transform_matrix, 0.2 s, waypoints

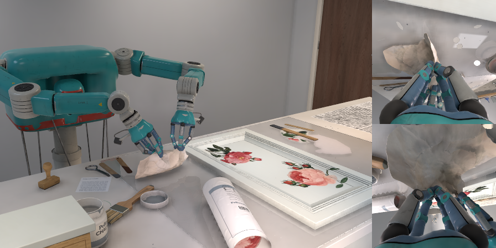R 571 130 83, 30 47 -83, -15 88 45, 0, tips 0 -4 124, 6 0 127, 0 9 126, -9 0 128. L 555 231 80, 22 -30 -93, 61 78 -11, 1, tips 0 6 126, 8 0 128, 0 -9 126, -7 0 126. Camera 1605 -475 566, -78 54 -30, 57 82 1
right matrix: -0.943 -0.150 0.296 0.571 0.009 0.880 0.474 0.130 -0.332 0.450 -0.829 0.083; gripper: 0.000; thumb: 0.000 -0.004 0.124; index: 0.006 0.000 0.127; middle: 0.000 0.009 0.126; ring: -0.009 0.000 0.128
left matrix: -0.761 0.610 0.222 0.555 0.541 0.784 -0.304 0.231 -0.359 -0.111 -0.927 0.080; gripper: 0.001; thumb: 0.000 0.006 0.126; index: 0.008 0.000 0.128; middle: 0.000 -0.009 0.126; ring: -0.007 0.000 0.126

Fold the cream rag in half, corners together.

right matrix: -0.944 -0.157 0.291 0.565 0.001 0.879 0.477 0.127 -0.331 0.450 -0.829 0.081; thumb: 0.000 0.004 0.119; index: -0.011 0.000 0.118; middle: 0.000 -0.007 0.116; ring: 0.010 0.000 0.118
left matrix: -0.758 0.600 0.257 0.547 0.532 0.796 -0.289 0.229 -0.378 -0.082 -0.922 0.078; gripper: 0.000; thumb: 0.000 -0.005 0.120; index: -0.010 0.000 0.120; middle: 0.000 0.006 0.118; ring: 0.007 0.000 0.118
